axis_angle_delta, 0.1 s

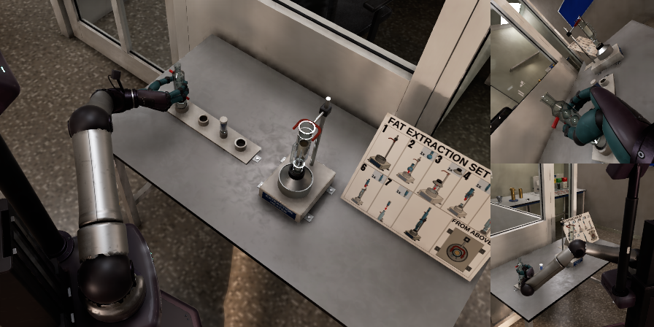R 353 635 140, 82 57 -11, 57 -82 0, 31, tips 15 26 123, 24 71 125, 6 72 124, -10 42 56, -22 42 51. Camera 186 -461 1313, 20 53 -83, 95 -30 3

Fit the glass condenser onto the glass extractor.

position: 0.3 -1.2 3.8; gripper: 1.7; thumb: 0.4 3.1 -1.2; index: -0.2 -1.7 -0.4; middle: -0.1 -1.5 -0.5; ring: 0.0 0.0 0.0; little: 0.1 -0.1 0.1
